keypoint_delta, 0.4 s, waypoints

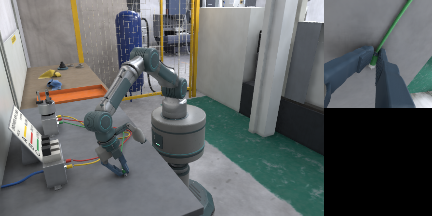R -159 607 826, 29 95 15, 82 -32 48, 11. Base. Camera 618, 0 38 93, 100 1 0

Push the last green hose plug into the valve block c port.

R496476523515497460500505447 B500500500
